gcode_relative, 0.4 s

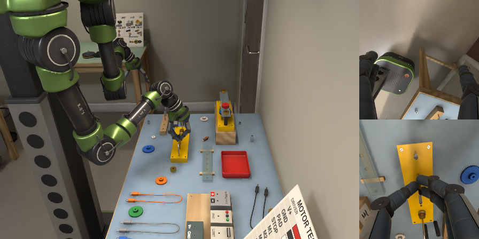R 373 113 92, -5 2 -100, -100 0 5, 0, tips 0 -9 145, 12 4 145, -12 7 147. L 80 642 115, -1 -1 -100, 94 33 -1, 126, tips 0 75 145, 12 -74 147, -12 -74 147. Base. Camera 499 -1005 851, -9 85 -51, 100 7 -5

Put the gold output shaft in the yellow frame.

T1 G91 G1 X0.0 Y0.0 Z0.0 A0.0 B0.0 C0.0 S2.6
T1 M100 (thumb) 0.0 -5.6 1.1
T1 M100 (index) 0.0 3.0 -0.1
T1 M100 (middle) 0.0 8.2 2.3
